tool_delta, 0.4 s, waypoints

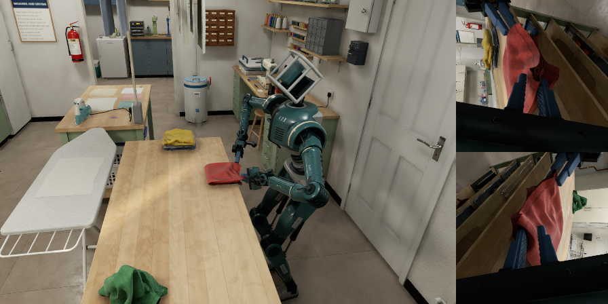R 73 875 1582, -18 43 -89, -2 -90 -43, 18. L 106 875 1417, -49 42 76, 17 91 -39, 18. Base. Camera 1790, 1 46 89, 100 -2 0

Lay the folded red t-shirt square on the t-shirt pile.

R495473441501500488500 L489525442497500511500 B500500500
